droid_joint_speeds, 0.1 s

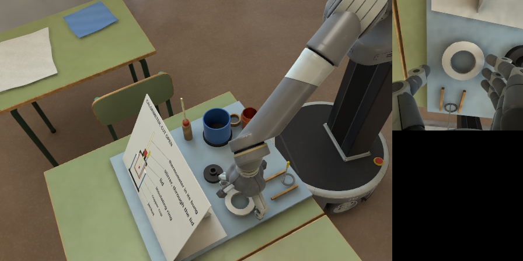R joints -50 65 -22 69 10 59 78, 598 420 819, 1 0 -100, 34 -94 0, 106, tips 0 -68 176, 30 63 179, 0 61 179, -30 65 178. Torso joints 805. Base. Camera 773 867 1827, -7 -59 -80, -97 23 -8

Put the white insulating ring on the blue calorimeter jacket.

[0.10, -0.01, -0.01, -0.07, -0.04, 0.09, -0.09, 0.28, 0.000, 0.000, 0.000, 0.000, 0.000, 0.000, 0.000, 0.000, 0.000, 0.000, 0.000, 0.000, 0.000, 0.000, 0.000, 0.00]
